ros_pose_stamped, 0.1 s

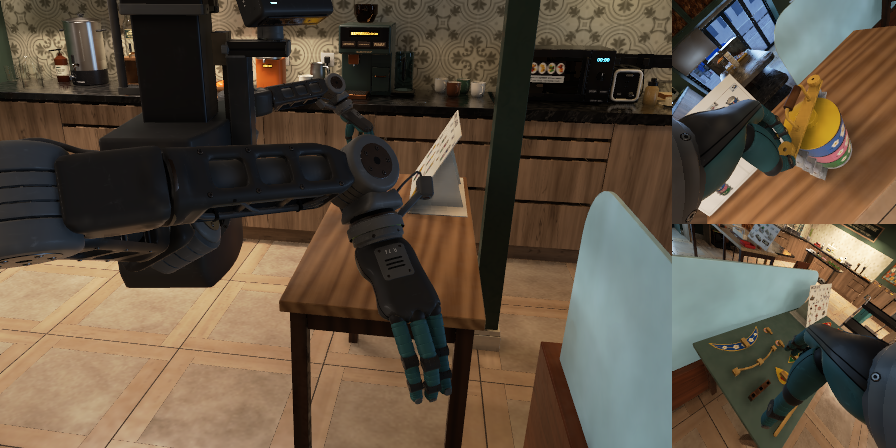R 362 -445 1053, 14 5 -99, 26 -96 -1, 96, tips 15 -12 123, 21 106 124, 4 106 125, -13 107 122. L 350 752 974, 1 0 -100, -90 43 0, 18, tips 16 -31 124, 23 -65 125, 5 -62 125, -10 -43 56. Base. Camera 262 -990 1438, 1 93 -38, 100 -1 0
right_pose: {position: {x: 0.3623, y: -0.4450, z: 1.0534}, orientation: {x: -0.989, y: -0.132, z: -0.070, w: 0.016}}
right_gripper: {position: 0.0960}
right_thumb: {thumb_x: 0.0150, thumb_y: -0.0119, thumb_z: 0.1231}
right_index: {index_x: 0.0211, index_y: 0.1056, index_z: 0.1242}
right_middle: {middle_x: 0.0040, middle_y: 0.1062, middle_z: 0.1253}
right_ring: {ring_x: -0.0125, ring_y: 0.1067, ring_z: 0.1216}
left_pose: {position: {x: 0.3501, y: 0.7523, z: 0.9737}, orientation: {x: -0.536, y: 0.844, z: -0.001, w: 0.002}}
left_gripper: {position: 0.0178}
left_thumb: {thumb_x: 0.0163, thumb_y: -0.0307, thumb_z: 0.1242}
left_index: {index_x: 0.0233, index_y: -0.0646, index_z: 0.1251}
left_middle: {middle_x: 0.0047, middle_y: -0.0623, middle_z: 0.1249}
left_ring: {ring_x: -0.0100, ring_y: -0.0431, ring_z: 0.0555}
base: {forward: 0.0000, left: 0.0000, turn_left: 0.000}

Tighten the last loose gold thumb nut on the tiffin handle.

right_pose: {position: {x: 0.3622, y: -0.4453, z: 1.0536}, orientation: {x: -0.989, y: -0.132, z: -0.070, w: 0.016}}
left_pose: {position: {x: 0.3509, y: 0.7509, z: 0.9737}, orientation: {x: -0.504, y: 0.864, z: -0.001, w: 0.002}}
left_gripper: {position: 0.0033}
left_thumb: {thumb_x: 0.0133, thumb_y: -0.0597, thumb_z: 0.1121}
left_index: {index_x: 0.0212, index_y: -0.0491, index_z: 0.1195}
left_middle: {middle_x: 0.0059, middle_y: -0.0491, middle_z: 0.1189}
left_ring: {ring_x: -0.0100, ring_y: -0.0428, ring_z: 0.0556}
base: {forward: 0.0000, left: 0.0001, turn_left: 0.000}
